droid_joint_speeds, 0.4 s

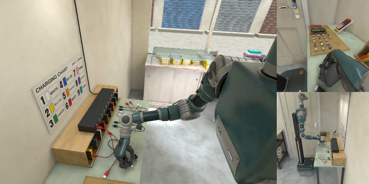R joints 3 32 -16 84 80 -78 -47, 362 -153 20, -45 28 -85, 53 85 0, 2, tips 18 34 106, 18 58 108, 7 45 65, -10 41 58, -22 41 53. Torso joints 904. Base. Camera 291 280 731, 9 -84 -54, -99 -12 3

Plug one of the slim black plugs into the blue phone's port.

[-0.24, 0.08, 0.26, 0.28, 0.09, 0.14, 0.55, 1.00, 0.000, 0.000, 0.000, 0.000, 0.000, 0.000, 0.000, 0.000, 0.000, 0.000, 0.000, 0.000, 0.000, 0.000, 0.000, 0.000, 0.000, 0.000, 0.000]
